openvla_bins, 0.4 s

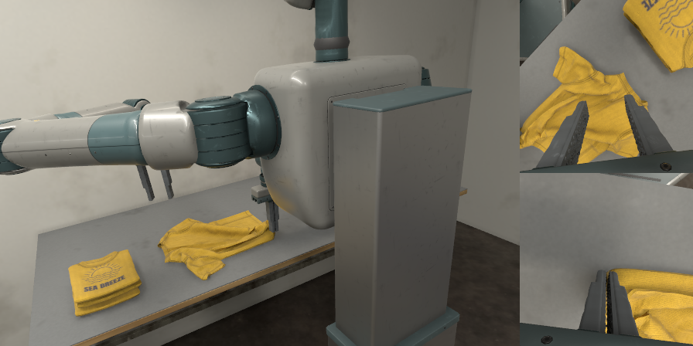R 49 194 1274, 8 94 33, -87 23 -43, 3. L -302 67 1092, 15 91 38, -99 11 13, 50. Base. Camera 665, -8 -94 -34

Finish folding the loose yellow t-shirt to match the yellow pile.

127 121 126 128 128 128 4 128 128 128 128 128 128 100 128 128 128
